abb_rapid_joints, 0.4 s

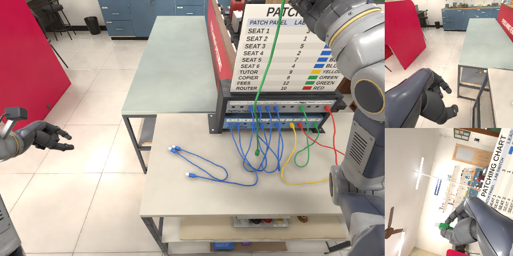R joints 34 64 -26 125 26 -66 135, 488 -152 1470, 53 73 44, 83 -56 -7, 1, tips 17 36 125, 16 59 126, 6 45 63, -10 43 56, -22 42 51. L joints 71 33 -33 114 45 -94 31, 457 370 1062, 28 -45 -85, -85 -53 0, 15, tips 15 -26 124, 15 -68 126, 6 -43 74, -10 -40 66, -21 -39 60. Torso joints 632. Base. Head 0 47. Camera 113 1 1493, 68 0 -73, 0 -100 0
T_ROB_R: MoveAbsJ [33.6,63.9,-26.1,125.2,25.9,-65.6,134.8], vmax, fine, tool0;
T_ROB_R: g_MoveTo 1.3;
T_ROB_R: Set_thumb [16.8,35.6,125.2];
T_ROB_R: Set_index [15.5,59.0,126.5];
T_ROB_R: Set_middle [6.5,44.7,62.8];
T_ROB_R: Set_ring [-10.3,43.0,55.6];
T_ROB_R: Set_little [-21.9,42.0,50.7];
T_ROB_L: MoveAbsJ [70.8,33.3,-33.1,113.7,44.6,-94.1,30.9], vmax, fine, tool0;
T_ROB_L: g_MoveTo 15.2;
T_ROB_L: Set_thumb [15.3,-25.6,124.1];
T_ROB_L: Set_index [15.3,-68.4,125.6];
T_ROB_L: Set_middle [6.4,-43.2,74.5];
T_ROB_L: Set_ring [-9.7,-40.0,66.1];
T_ROB_L: Set_little [-21.2,-39.3,59.9];
Set_torso [631.9];
Set_base [0.0,0.0,0.0];
Set_head [0.0,47.0];

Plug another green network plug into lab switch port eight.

T_ROB_R: MoveAbsJ [33.2,64.8,-25.8,124.8,25.5,-66.0,135.3], vmax, fine, tool0;
T_ROB_R: g_MoveTo 0.0;
T_ROB_R: Set_thumb [17.9,50.6,120.1];
T_ROB_R: Set_index [18.6,42.9,121.1];
T_ROB_R: Set_middle [6.5,44.8,62.8];
T_ROB_R: Set_ring [-10.6,43.3,55.4];
T_ROB_R: Set_little [-21.3,41.2,50.8];
T_ROB_L: MoveAbsJ [70.8,33.4,-33.1,113.7,44.7,-94.1,31.0], vmax, fine, tool0;
T_ROB_L: g_MoveTo 15.5;
T_ROB_L: Set_thumb [15.4,-25.5,124.1];
T_ROB_L: Set_index [15.1,-67.7,125.6];
T_ROB_L: Set_middle [6.3,-43.3,74.6];
T_ROB_L: Set_ring [-10.4,-40.0,66.1];
T_ROB_L: Set_little [-21.0,-39.3,60.1];
Set_head [-0.2,46.9];
